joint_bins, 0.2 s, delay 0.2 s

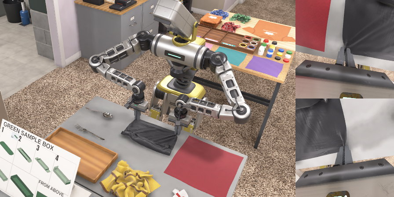R joints 65 39 -96 125 -119 84 -94, 291 -108 833, 0 0 -100, 5 -100 0, 4. L joints 57 47 -90 131 57 -87 89, 273 138 833, 0 -1 -100, 5 -100 1, 6. Torso joints 433. Base. Camera 1433 566 1952, -71 -38 -59, -50 86 5

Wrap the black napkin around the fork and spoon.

128 128 128 128 128 128 128 0 128 128 128 128 128 128 128 14 128 128 128 128
